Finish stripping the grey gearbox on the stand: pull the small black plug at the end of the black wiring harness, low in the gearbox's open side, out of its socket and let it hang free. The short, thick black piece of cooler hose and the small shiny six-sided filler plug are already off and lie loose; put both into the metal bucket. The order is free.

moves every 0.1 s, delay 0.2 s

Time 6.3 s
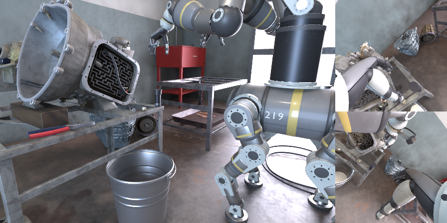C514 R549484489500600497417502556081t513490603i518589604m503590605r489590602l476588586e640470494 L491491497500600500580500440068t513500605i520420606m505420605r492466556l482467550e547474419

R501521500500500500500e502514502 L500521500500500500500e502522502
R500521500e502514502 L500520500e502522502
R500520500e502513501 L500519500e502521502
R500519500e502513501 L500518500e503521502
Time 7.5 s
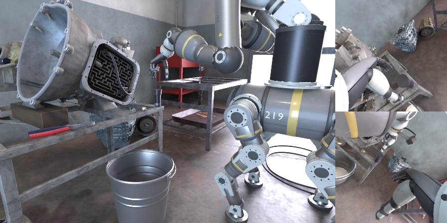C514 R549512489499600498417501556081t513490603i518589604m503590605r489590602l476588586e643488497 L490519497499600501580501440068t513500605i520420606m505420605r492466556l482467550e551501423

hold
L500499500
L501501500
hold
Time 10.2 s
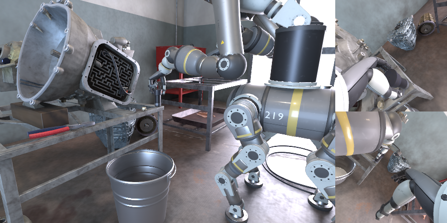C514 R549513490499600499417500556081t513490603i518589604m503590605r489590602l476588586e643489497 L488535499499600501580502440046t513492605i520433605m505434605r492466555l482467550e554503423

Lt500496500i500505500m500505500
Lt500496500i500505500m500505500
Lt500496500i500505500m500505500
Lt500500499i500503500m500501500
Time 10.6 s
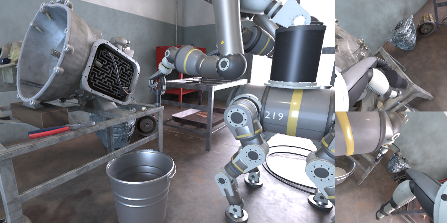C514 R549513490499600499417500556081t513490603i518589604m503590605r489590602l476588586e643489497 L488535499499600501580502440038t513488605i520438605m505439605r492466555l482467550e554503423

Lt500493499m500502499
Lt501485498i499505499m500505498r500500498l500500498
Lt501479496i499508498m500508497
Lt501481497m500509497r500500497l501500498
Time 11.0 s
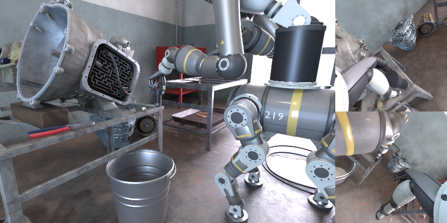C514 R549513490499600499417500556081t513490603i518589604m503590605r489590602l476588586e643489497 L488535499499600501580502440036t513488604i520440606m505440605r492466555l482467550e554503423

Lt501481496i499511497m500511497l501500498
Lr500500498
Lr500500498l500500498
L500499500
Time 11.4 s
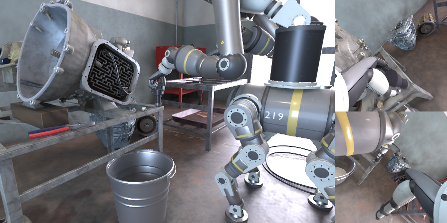C514 R549513490499600499417500556081t513490603i518589604m503590605r489590602l476588586e643489497 L488535499499600501580502440033t513486604i520440605m506441605r492466552l483467547e554503423

L501491499r500500498l500500498
L502482497t501485497i499507498m499508497r500500498
L506483488500498501500t501486498i499507499m499507498r500499498l500499498
L510489476500496500500
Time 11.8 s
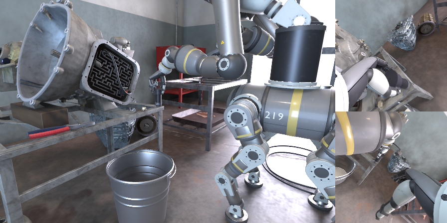C514 R549513490499600499417500556081t513490603i518589604m503590605r489590602l476588586e643489497 L488533498498600501580502440033t513486604i520441605m506441605r492467550l482467545e554503423

L512494465500495500500t501484497i499508498m500508497r500499499
L510498457500494500500t501482497i499509498m500509497r500499499l500499499
L506503457499493499500t502480496i498510498m500510497
L500509461499492498500
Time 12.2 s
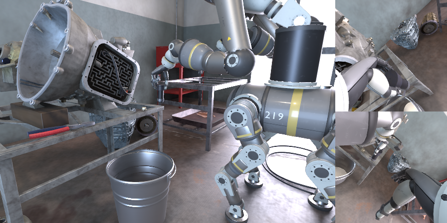C514 R549513490499600499417500556081t513490603i518589604m503590605r489590602l476588586e643489497 L493528486498600501583502445034t513487604i520441605m505441605r492466548l482466544e563497412

L496516463499492497500r499499499
L494523462498492497500t501480496m500509497
L492528464498492497500
L491531466499492497500t501482497i499509498m500508497
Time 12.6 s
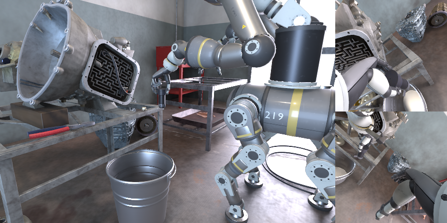C514 R549513490499600499417500556081t513490603i518589604m503590605r489590602l476588586e643489497 L493534468502600500589498455033t513487605i519441606m505441606r491464547l482465543e568490403

L490532469499492498500t500485498i500507498m500506498
L490531473498493498500m500507497
L490532475499493497500t500482497i499508498m500508497
L489534476499493497500t501480496i499509498m500509497
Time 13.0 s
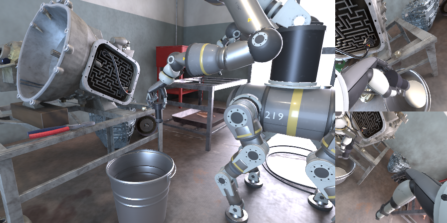C514 R549513490499600499417500556081t513490603i518589604m503590605r489590602l476588586e643489497 L489547454506600498594494466034t513487605i520441606m505441606r491464547l482465543e568489401

L489536478499494497500t501482496i499508498m500508497
L490539481499494496500t501481496i499509498m500509497
L493540486499494496500t501480496
L496540491499494497500
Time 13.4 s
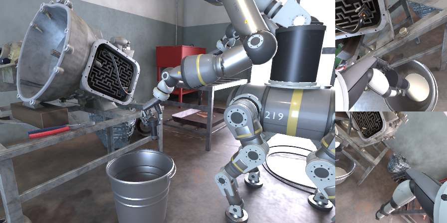C514 R549513490499600499417500556081t513490603i518589604m503590605r489590602l476588586e643489497 L484563443511599498596488476033t513487605i520441605m506441605r491464547l482465543e564492403

L498540495499496498500i499510498
L499540498499498498500
L499541500500499498500
L499541500500499498500
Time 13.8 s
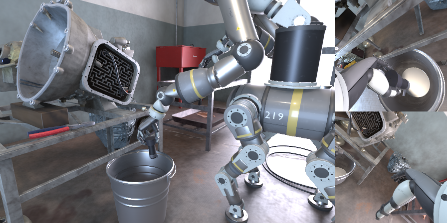C514 R549513490499600499417500556081t513490603i518589604m503590605r489590602l476588586e643489497 L483581440516599497597484483033t513486605i521441606m506441605r491464547l482465543e558497410

L499541500500498498500
L499541500499498499500
L500542500499499499500
L501543500500499498500
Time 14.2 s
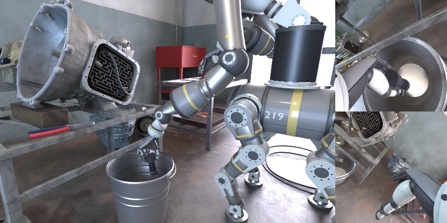C514 R549513490499600499417500556081t513490603i518589604m503590605r489590602l476588586e643489497 L482600440519598498597481486033t513487605i521441606m506441605r491464547l482465543e549502420

L500537500500498498500
L500527500
L501515499
hold
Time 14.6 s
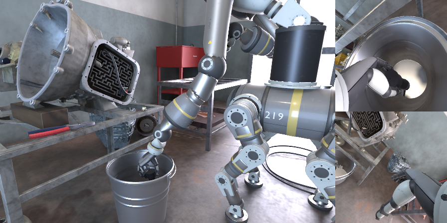C514 R549513490499600499417500556081t513490603i518589604m503590605r489590602l476588586e643489497 L482617440521598498597479488033t513487605i521441606m506441605r491464547l482465543e533505432

Lt502485498i498508498m499507498
Lt502486498i498507498
Lt502488498i499506498m500506498
Lt500494499i500503499m500502499
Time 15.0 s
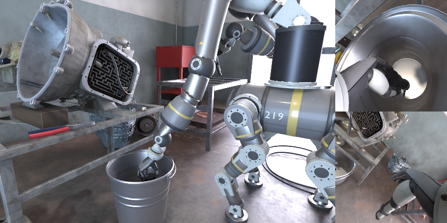C514 R549513490499600499417500556081t513490603i518589604m503590605r489590602l476588586e643489497 L482620440521598498597478488034t514487605i520441606m505441605r491464547l482465543e531505433

Lt499500500i501500500m501500500
Lt499500500m500499500
Lt499500500i500499500m500499500
Lt499500500i500499500m500499500
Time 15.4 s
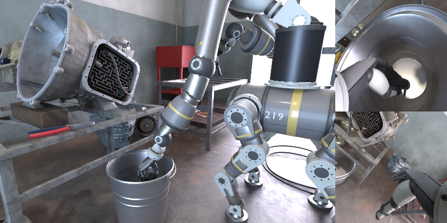C514 R549513490499600499417500556081t513490603i518589604m503590605r489590602l476588586e643489497 L482620440522598498597478488036t513489605i521440605m506440606r491464547l482465543e531505433

Lt500502500i500497500m500498500
Lt500505500i500493500m500493500r500500501l500500501
Lt500508500i499490500m500489500r500501503l500501503
Lt500509500i499489500m500488500
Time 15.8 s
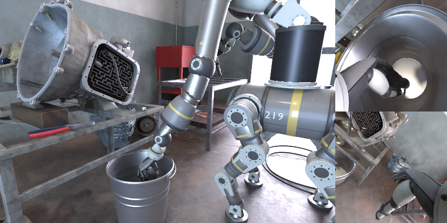C514 R549513490499600499417500556081t513490603i518589604m503590605r489590602l476588586e643489497 L482620440522598498597478488042t513490605i521436605m506437606r491464547l482465543e531505433

Li499492500m500491500r500501505l501501504
Lt500502500l500500503
Lt500499500r500500503
Ll500500501
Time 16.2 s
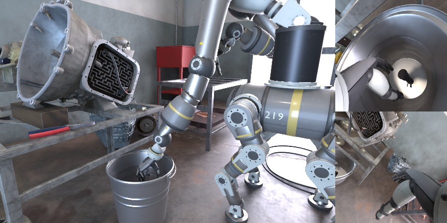C514 R549513490499600499417500556081t513490603i518589604m503590605r489590602l476588586e643489497 L482620440522598498597478488062t513499605i520425606m506425606r491466552l482467547e531505433

Lr500500502l501500501
hold
hold
Ll500500501
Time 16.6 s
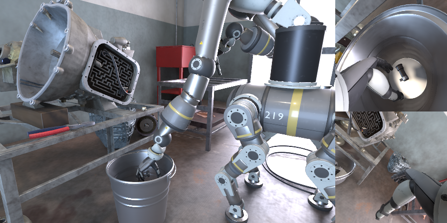C514 R549513490499600499417500556081t513490603i518589604m503590605r489590602l476588586e643489497 L482620440522598498597478488061t513497605i520425606m506424606r491466554l482466549e531505433

L500497501r500501501
L500489500500501500500l500501501
L501478500500502501500
L501467500500503502500
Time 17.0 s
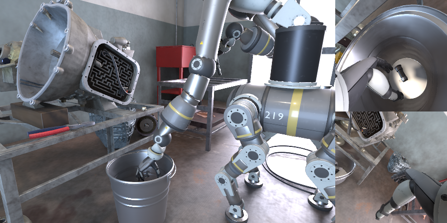C514 R549513490499600499417500556081t513490603i518589604m503590605r489590602l476588586e643489497 L482619440522598498597478487061t513497605i520425606m506424606r491466555l482466550e534505430

L501460500501503503500
L501458500501503503500
L501459501501503503500
L501459502501504503500
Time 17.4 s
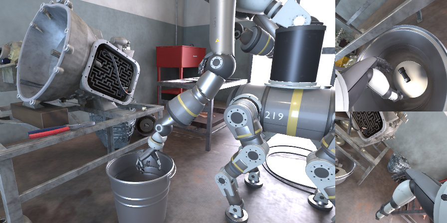C514 R549513490499600499417500556081t513490603i518589604m503590605r489590602l476588586e643489497 L483603440518598497597482483061t513497605i520425606m506424606r491467556l482467550e550502418

L501459502501504503500t500499500i500501500m500501500
L502459503501505503500t500497500m500502499e514485476
L503459505501506503500t500501500i500499500m500500499e511484476
L504459508501507503500t500498500i500502500m500502500
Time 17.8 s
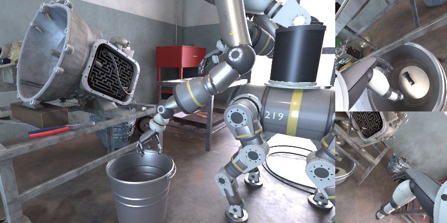C514 R549513490499600499417500556081t513490603i518589604m503590605r489590602l476588586e643489497 L483582441513599497596487476059t513496605i520425606m506425605r491467556l482467550e559496408

L505459511501507503500t500497500i500504500m500504501
L505459514501508503500
L505460517501508503500t500497500i500504500m500505500
L505462518501508503500t500497500i500503500
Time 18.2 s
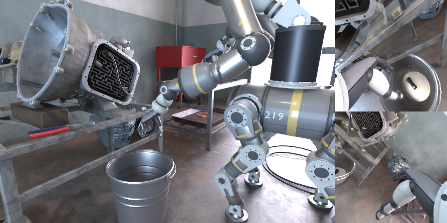C514 R549513490499600499417500556081t513490603i518589604m503590605r489590602l476588586e643489497 L485566444508600497594491467054t513494605i520428606m506428606r491467556l482467550e563489399

L505465520501508503500t500496500i500504500m500504500
L503469522502508503500
L498472525502509503500t500496500i500504500m500504500
L491475531502509503500t500496500
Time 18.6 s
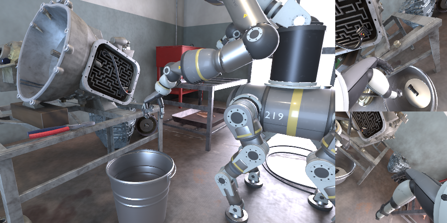C514 R549513490499600499417500556081t513490603i518589604m503590605r489590602l476588586e643489497 L487550453503600498589497455046t513491605i520432606m505432606r491467556l482467550e563486396

L485481535502509502500t500496500i500503500
L480492533501508502500m500502499
L478502528501505501500t500492499i500505499m500505499r500499498l501500499
L480507521500503500500t500499500i500501500m500501500r500499500l501500500
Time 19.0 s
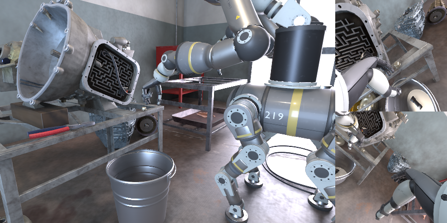C514 R549513490499600499417499556081t513490603i518589604m503590605r489590602l476588586e643489497 L482540467499600501582501443039t513487605i520436606m505436606r491467556l482467550e553490399

L485508513500502500500
L493505506i500498500r500500501
Lm500499500
hold
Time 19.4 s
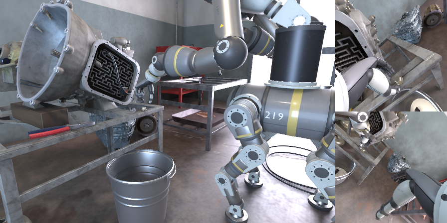C514 R549513490499600499417500556081t513490603i518589604m503590605r489590602l476588586e643489497 L474543475498600501580502440035t513484605i520437605m505437605r491466555l482467550e545494404

hold
L499501500
L498503501
L497506502
L496509501
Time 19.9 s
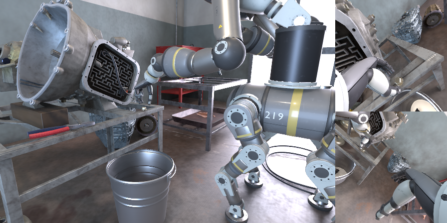C514 R549513490499600499417500556081t513490603i518589604m503590605r489590602l476588586e643489497 L474543475498600501580502440036t513485605i520437605m506437605r491466556l482467550e545495404

L497509500
L499508501
L500507501
L500506500
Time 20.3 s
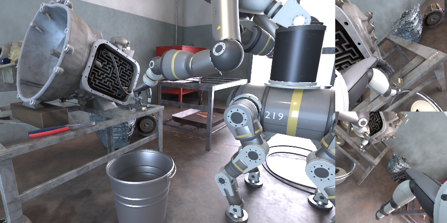C514 R549513490499600499417500556081t513490603i518589604m503590605r489590602l476588586e643489497 L473547476498600501580502440036t513485605i520437605m506437605r491466556l482467550e544495405

hold
hold
hold
Lt500495500i500503500m500503500
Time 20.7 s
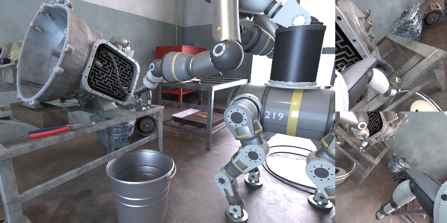C514 R549513490499600499417500556081t513490603i518589604m503590605r489590602l476588586e643489497 L473549476498600501580502440036t513485605i520437605m506437605r491466556l482467550e544496406

Lt500494500i500504500m500505500
Li500504500m500505500
Lt500495500i500504500m500505500
Lt500495500i500504500m500505500
Lt500495500i500504500m500505500
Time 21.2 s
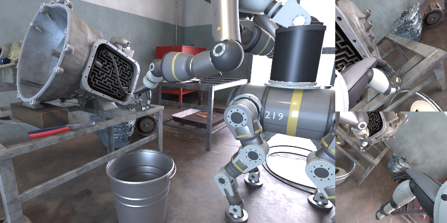C514 R549513490499600499417500556081t513490603i518589604m503590605r489590602l476588586e643489497 L473549476498600501580502440025t513479605i520441605m505442605r491466556l482467550e544496406

Lt499495500i500504500m500505500
Lt499495500i500504500m500505500
Lt500499500i500504501m500501500
Li500503500m500500499
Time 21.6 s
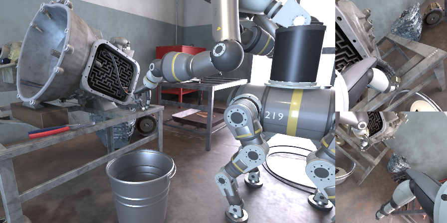C514 R549513490499600499417500556081t513490603i518589604m503590605r489590602l476588586e643489497 L473549476498600501580502440016t513475605i520446605m506447606r491466556l482467550e544496406

Lt500492498i500501500m500503499r500500499
Lt501487496i500502498m500506498r500500498l500500498
Lt501486496i499503498
Li499506498r500500497
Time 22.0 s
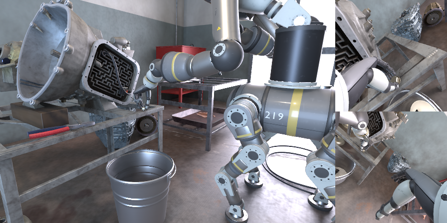C514 R549513490499600499417500556081t513490603i518589604m503590605r489590602l476588586e643489497 L473549476498600501580502440013t513472605i520446605m506448605r491466554l482467549e544496406

Li499507498m499506498l501500498
Lr500500498
Li499507498r500500498l501500498
Lr500500498l500500498
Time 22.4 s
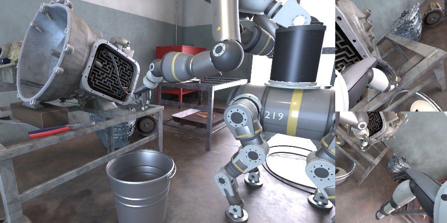C514 R549513490499600499417500556081t513490603i518589604m503590605r489590602l476588586e643489497 L473549476498600501580502440012t513472604i520446605m505449605r492466552l483467547e544496406

Lt501488496r500500498
L500499500i498507498r500500498l500500498
L500497500r500499498
L500495500
L500494500
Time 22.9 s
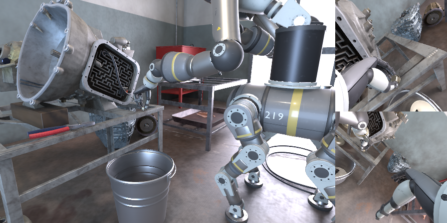C514 R549513490499600499417500556081t513490603i518589604m503590605r489590602l476588586e643489497 L473548476498600501580502440012t512472604i520446605m505450605r492466550l482467545e544496406

L500495500
L500495500i499508498r500499499l500499499
L500496500
L500498500
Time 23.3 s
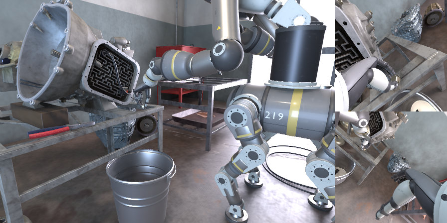C514 R549513490499600499417500556081t513490603i518589604m503590605r489590602l476588586e643489497 L473546476498600501580502440011t512471604i519446605m505450605r492465548l482467544e544495405

hold
hold
L504499493
L508498485
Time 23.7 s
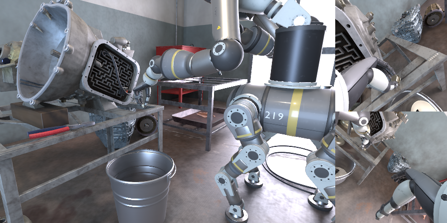C514 R549513490499600499417500556081t513490603i518589604m503590605r489590602l476588586e643489497 L473545476498600501580502440011t512471604i520446605m505450605r492465548l482466543e544495405

L511498476500498500500
L513501469499496499500
L513505466499493498500
L511510466499491498500
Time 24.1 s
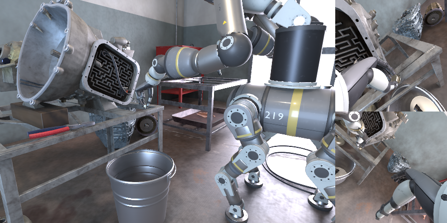C514 R549513490499600499417500556081t513490603i518589604m503590605r489590602l476588586e643489497 L477545466499600500582501442011t512471604i520446605m505450605r492465548l482466543e550490398

L509514470499491498500
L506518475499491497500
L503523478498491497500
L502529479498490497500
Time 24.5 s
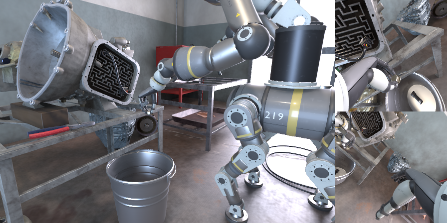C514 R549513490499600499417500556081t513490603i518589604m503590605r489590602l476588586e643489497 L481551452503600499589497454011t512471604i520446605m505450605r492465548l482466543e558487395

L501534482498490496500
L501537485498491496500
L500536489499492497500
L500535492499492497500t502489497i499509497r499499499l500499500
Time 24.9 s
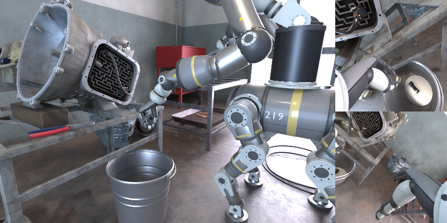C514 R549513490499600499417500556081t513490603i518589604m503590605r489590602l476588586e643489497 L482568443509600497595490469011t512471604i520446605m505450605r492465548l482466543e561490400

L500535495499494497500
L500535497499496497500
L499534498499497498500
L498534498499497498500
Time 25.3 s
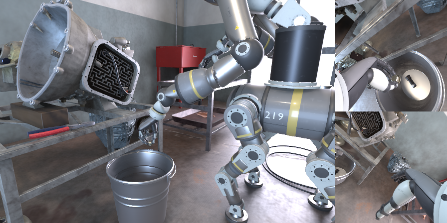C514 R549513490499600499417500556081t513490603i518589604m503590605r489590602l476588586e643489497 L483581441514599497596486477011t512472605i520446605m505451605r491464547l482465543e558496408

L499535498500497498500
L499536498500497498500
L499536498499497498500
L500537498499497498500
